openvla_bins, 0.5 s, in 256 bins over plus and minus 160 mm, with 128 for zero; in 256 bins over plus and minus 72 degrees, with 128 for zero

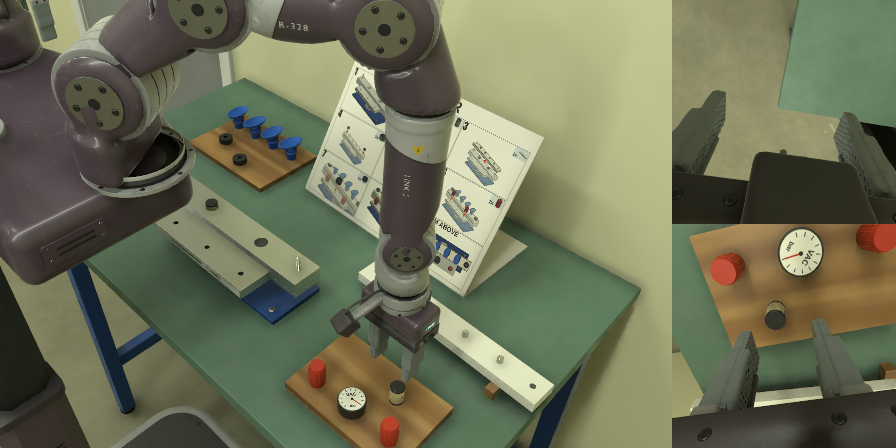R 81 185 900, -1 76 65, -71 -46 53, 46. L -593 -391 1285, 0 76 65, 71 46 -53, 94. Base. Camera 838, 0 -76 -65

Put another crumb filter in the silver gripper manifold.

132 145 137 128 128 128 124 128 128 128 128 128 128 255 128 128 128
